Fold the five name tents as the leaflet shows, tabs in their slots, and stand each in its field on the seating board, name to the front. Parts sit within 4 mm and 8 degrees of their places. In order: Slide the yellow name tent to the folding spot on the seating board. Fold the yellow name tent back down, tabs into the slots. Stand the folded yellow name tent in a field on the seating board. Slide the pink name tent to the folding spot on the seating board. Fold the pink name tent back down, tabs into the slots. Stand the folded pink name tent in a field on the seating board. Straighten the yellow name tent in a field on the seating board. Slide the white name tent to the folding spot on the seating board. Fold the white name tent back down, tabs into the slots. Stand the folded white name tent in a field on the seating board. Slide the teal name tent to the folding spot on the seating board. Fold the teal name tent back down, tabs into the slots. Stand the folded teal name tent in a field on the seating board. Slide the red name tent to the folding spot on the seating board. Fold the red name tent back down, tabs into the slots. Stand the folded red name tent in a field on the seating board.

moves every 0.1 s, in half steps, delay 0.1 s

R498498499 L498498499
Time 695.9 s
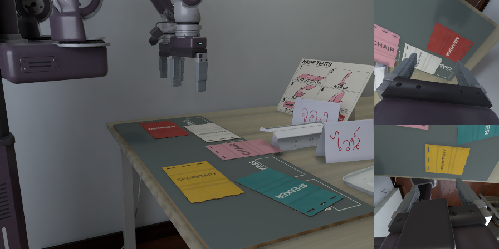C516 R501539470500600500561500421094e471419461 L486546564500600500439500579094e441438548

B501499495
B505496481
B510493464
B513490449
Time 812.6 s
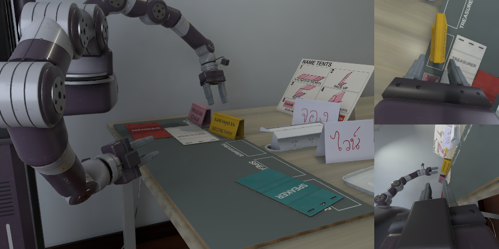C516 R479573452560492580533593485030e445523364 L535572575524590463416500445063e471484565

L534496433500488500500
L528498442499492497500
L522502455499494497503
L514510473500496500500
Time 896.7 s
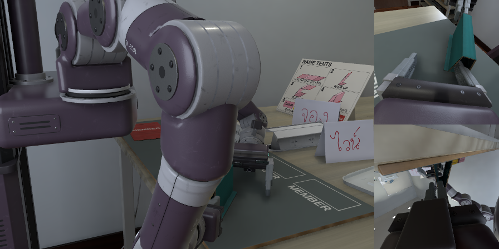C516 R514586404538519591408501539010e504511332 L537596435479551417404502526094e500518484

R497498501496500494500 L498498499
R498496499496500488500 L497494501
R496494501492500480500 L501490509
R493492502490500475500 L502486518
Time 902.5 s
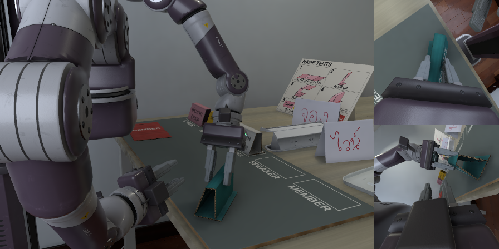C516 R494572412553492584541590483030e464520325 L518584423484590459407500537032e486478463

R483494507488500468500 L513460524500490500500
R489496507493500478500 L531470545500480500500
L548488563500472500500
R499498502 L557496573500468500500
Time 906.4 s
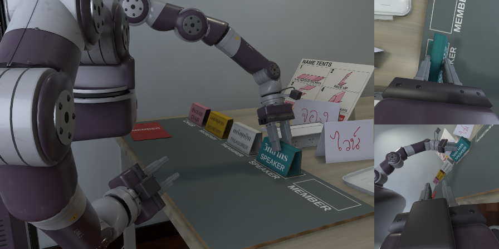C516 R492571412551488585556579477030e461521325 L571586479517590460408500461032e503498495

hold
L499502504500500500514
hold
hold
hold
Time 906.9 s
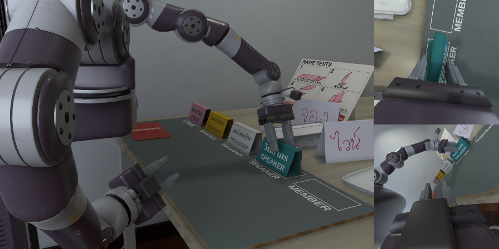C516 R492571413551488585556579477030e461521325 L571586480517590460408500461046e503498495

hold
hold
R501498504495500496500 L497488501
R504496506491498490505 L497474501
R509494505484496484500 L499456502
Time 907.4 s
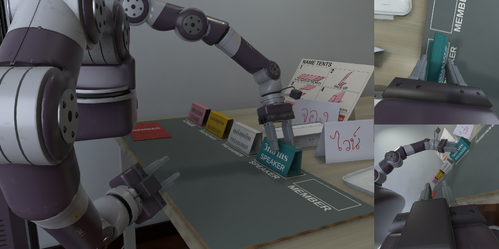C516 R492571413550490586559577475035e464520325 L571584480517590460408500461046e503496495

R513494506482496479500 L500446500500500500505
R514494509479496474500 L500438500
R516494510478496471500 L496442499
R516494508476496471500 L491458501497496501500
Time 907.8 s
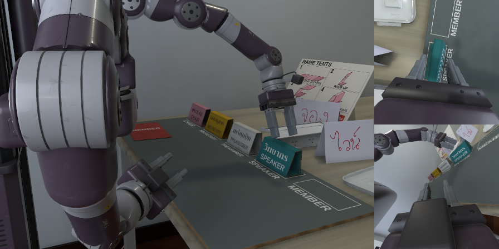C516 R495570414546493588571563468035e473517326 L572573480517590460408500461051e502489495

R518494510476494471504 L485476506496490505500
R518494510476492471500 L478480509495484509500
R518492508476492471500 L473476512495480509500
R517492506479494469500 L466474514492476510500
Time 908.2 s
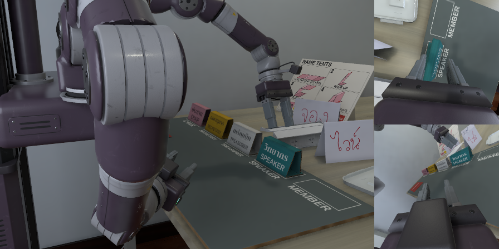C516 R500569416540500591584540463039e488512330 L568568481518589459412496453051e499483496

R517492506479492469504 L461474514491474514505
R516492508479492469500 L460474518491474514500
R518492508479492469500 L460474518493474514500
R516494508481490468500 L459478520493474514500
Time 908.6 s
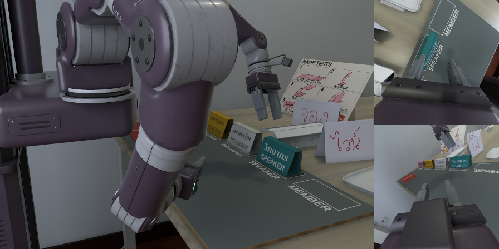C516 R504568418534507594593511465043e501503337 L560562484518588457425484436056e493472498

R516494510481488468505 L459482520490474516500
R516494510483490469500 L461486522490472516500
R516494508483490469500 L460488524492472516500
R516494508481488468500 L458490524493474514500
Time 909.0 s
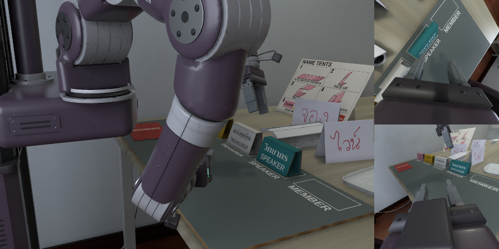C516 R508567419529511595595488472048e508498343 L553559488517588455440473424056e490467501

R516494510483486469504 L457490525493474514500
R516492510485486469500 L459494528490474516500
R518492510485486469500 L460498531490474516505
R515494512486486468500 L460502531493474514500
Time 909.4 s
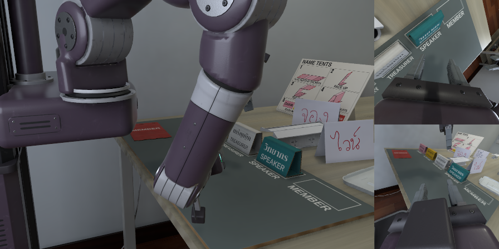C516 R513566422521518596591460487052e516490352 L543558495517586453462461416062e484462505

R513496511486486468505 L460504531493474514497
R513494511486486468500 L460504531492474516500
R513494511488484468500 L459506532492474516500
R513494511488484468500 L461508533492476516500
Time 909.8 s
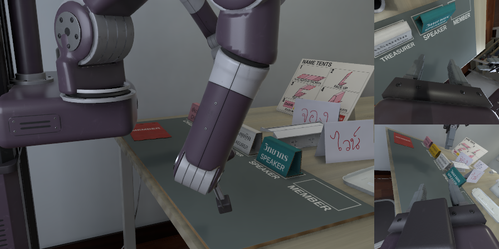C516 R516565424516523596581441501057e519486358 L536559501517586452482454413059e482461508

R513494511488484468504 L461506533492476516500
R513496513490482469500 L459506534492474516500
R513498513490482469500 L460508537493474514503
R511496512490482469500 L462514538492474516500
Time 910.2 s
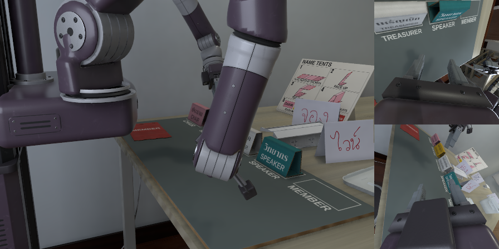C516 R519564426509528596564425516061e521480365 L528561508517585449504448415061e478460513

R511496512490482469504 L462516538492474516500
R510496514491480470500 L460516537492474516500
R510496514491480470500 L460516537494476517500
R510496514493480470500 L461514539494476517500
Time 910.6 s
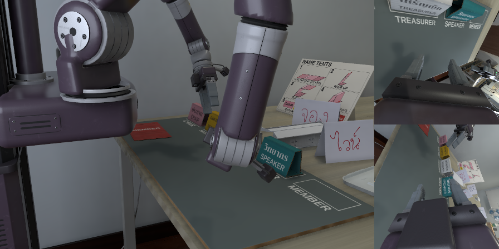C516 R522564429503534594542414530065e523476372 L520564516517583447527445421062e476462520

R508496513493478470505 L461512539492474516503
R506496513493478470500 L462510538492474516500
R507496515493478470500 L464510536494476517500
R507496515496478469500 L466512537493476519500
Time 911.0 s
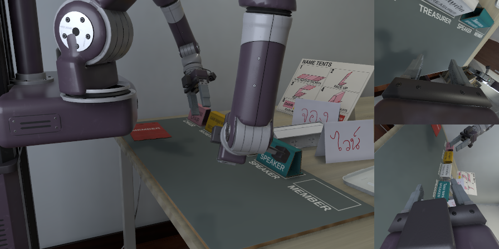C516 R524563432496539592516409539070e523473378 L512567525517582446548445431065e472464526

R507496515496478469504 L466512537492474518500
R507498515497478472500 L465512534492476516500
R507498515497476472500 L467512533494476517503
R506498515497476472500 L468512531493476519500
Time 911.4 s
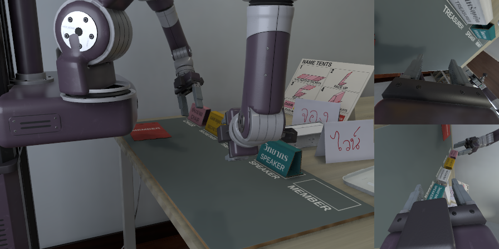C516 R526563436489543589489410542074e523470384 L505570532516581444566449445066e469467533

R505498516497476472505 L468512531493476519500
R507498517499476472500 L468514531494476517500
R507498517499474472500 L467514533494476517500
R506500519499474472500 L467514535493476519500
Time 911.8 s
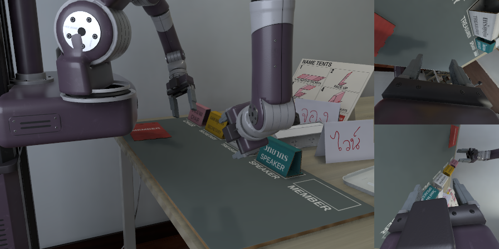C516 R527563440482548586463416539079e523468390 L498573540516580443581456462068e466470539

R504500520501474473504 L467512533493476519503
R504500518501474473500 L470510532493476519500
R503498516503474473500 L470512532493476519500
R502498518503472473500 L470512532493474519500
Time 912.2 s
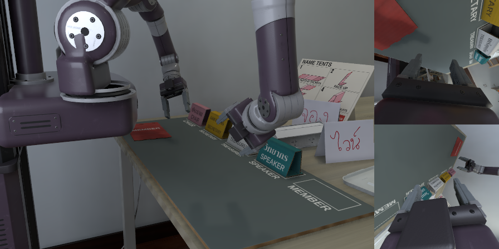C516 R529563445475552581437428527083e523467396 L491576548515579441593469482071e461476546

R502498520502472475504 L468512531493476519500
R504500520502472475500 L471512530493476519500
R502502518505474474503 L471512530493476519503
R503500516507472475500 L469512527493476519500
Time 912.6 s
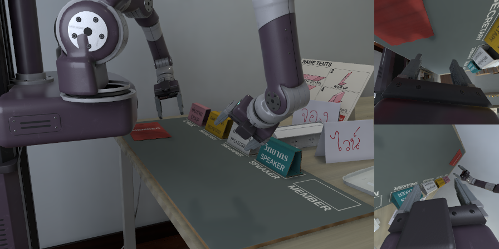C516 R530563449469556577422439513090e523467400 L485579554515578439598480499071e458480549

R502500518506472477500 L469510529493478519500
R502500518505474479500 L472508526494480517500
R501500515505476480504 L479508524495480515500
R501500511503482486500 L483506519495484513500
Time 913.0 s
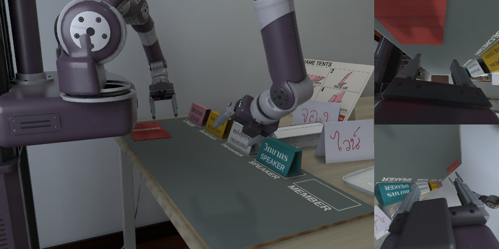C516 R530564453463559572411455492094e523467406 L479582561515577438598495518074e454486554

R499500508503488491500 L487504513497490509505
R499500504502492494500
L498498499
L498496499502500501497
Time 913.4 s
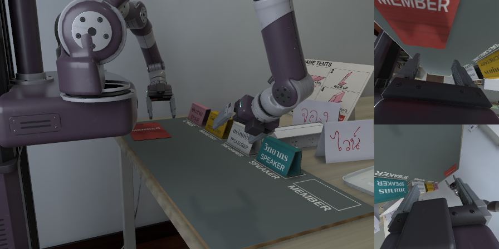C516 R530564455461560570410459486094e523467408 L477582563515576437597500523079e453488555

hold
L499498497
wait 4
R499498496 L499498496
R500498494
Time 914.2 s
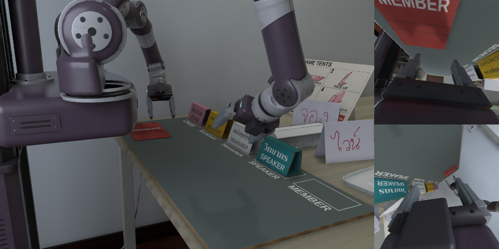C516 R530564454461560570410459486094e523467408 L477582563515577437597500523076e453488555

hold
hold
hold
B500504502
B500516508
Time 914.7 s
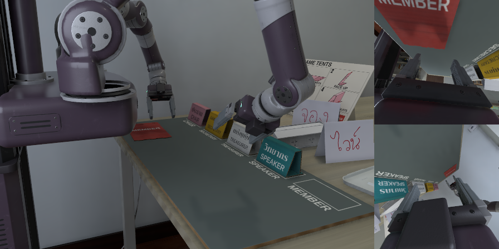C516 R530564454461560570410459486094e523467407 L477582563515577437597500523076e453488555

L498498499 B500532515
B500545521
B500551524
B500551524
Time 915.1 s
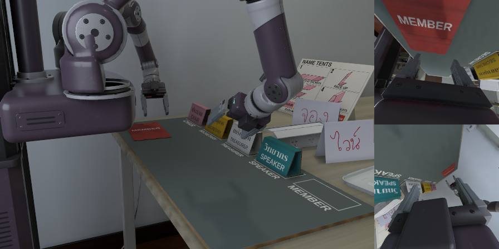C516 R526564468459560569411459482094e520467422 L468582575517577438596500526076e444488567

B500543520
B500529514
B500513507
hold
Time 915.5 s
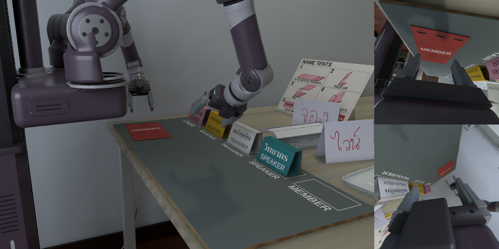C516 R516564492455560566412459477094e514467444 L453583596521576439595500532076e430487584

hold
hold
hold
hold
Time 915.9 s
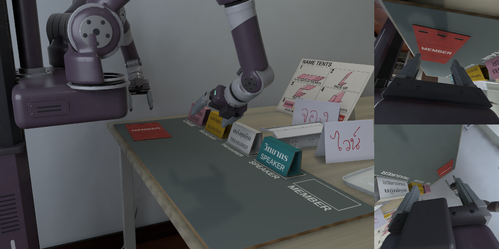C516 R516564492454560566412459477094e514467445 L453582595521577439595500532076e429487585

hold
hold
hold
hold
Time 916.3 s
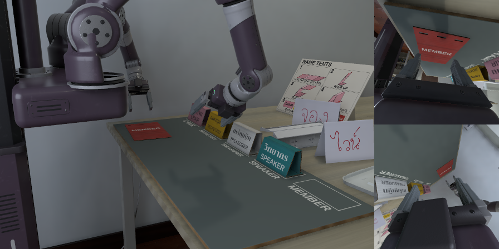C516 R516564492454560566412459477094e514467445 L452582595521577439595500532076e429487585

R499498502501496496500 L501502498
R500498506503490492500 L501506498
R501500511506484489500 L501512498
R500500513507480486500 L501514498
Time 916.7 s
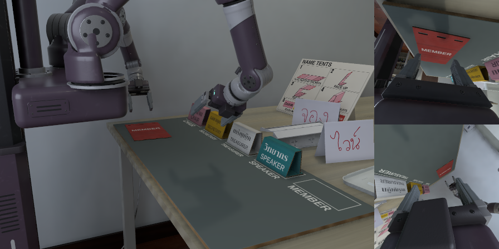C516 R516564493453561564412462472094e514468447 L453583595521577439595500532076e429489585

R499500516508474484500 L501520496
R500498519510472482500 L501524496
R500498519510472482500 L501528498
R500498517510472482500 L501528498
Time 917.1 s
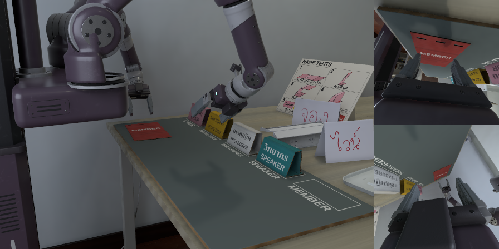C516 R516564497450562560414473455094e513469450 L453588595521576439595500532076e429492586

R499500516512472485500 L501522498
R499500516512472485500 L501516498
R501500515512474485500 L501512498
R500500513511476487500 L499508497
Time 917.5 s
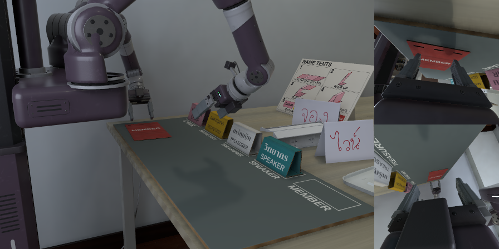C516 R516564501445564553424488436094e513470454 L453593595521576439595500532076e430497586

R499500510507482492500
R500498506505488493500 L499500497
R499498502503494497500
hold
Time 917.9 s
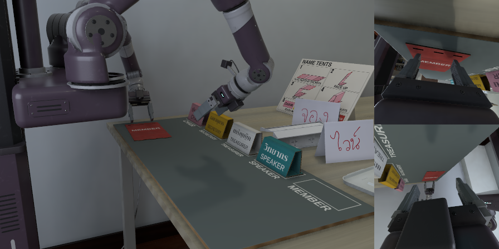C516 R517565504443566549433497426094e513471457 L453595595521577439595500532076e430498586

hold
R499498497500500500500
L501500498
L501502498
L501504496
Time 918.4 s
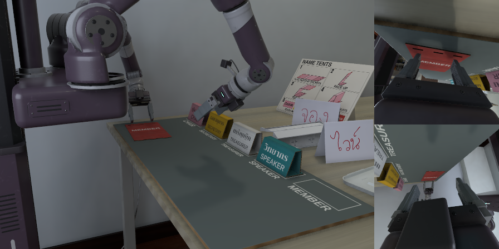C516 R516565504442566549434497425094e513472457 L453595595521577439595500532076e430499586

L501504496
L499504497
L498504499
L498504499
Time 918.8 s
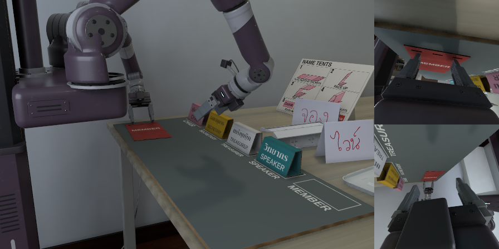C516 R516565504442566549434497425094e513472457 L454596595521577439595500532076e430500587

L499504497
hold
hold
L499504496
L499506497
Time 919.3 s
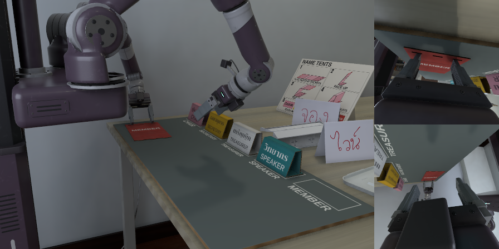C516 R516565504442566549434497425094e513472457 L453597595521577439595500532076e430501587

L499508496
L501510496
hold
hold
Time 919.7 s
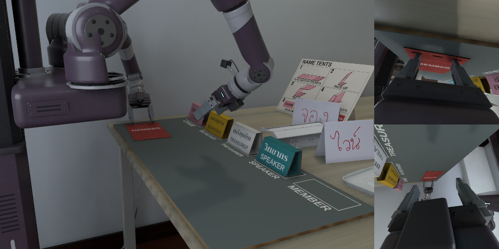C516 R516565504442565549434498425094e513472457 L453597595521576439595500532076e430501587

hold
L499506496
L501508498
L500508500
hold
L501508496
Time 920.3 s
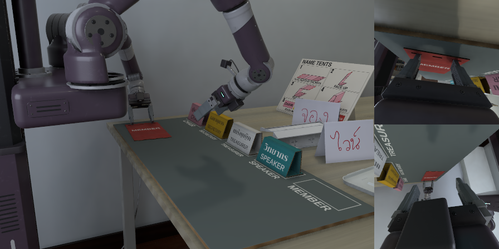C516 R516565504442565549434498425094e513472457 L453597596521576439595500532076e430502587

L499508496
hold
hold
L499506496
L499504496
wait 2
L504502489500502500500
L506502483500504500500
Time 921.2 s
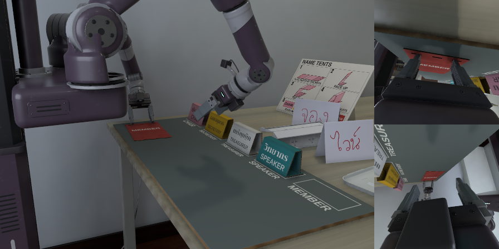C516 R516565504442566549434497425094e513472457 L453597596521576439595500532076e430502587

L508504475500506500500
L509504469501508498500
L512504460500510500500
L516506455499512502500
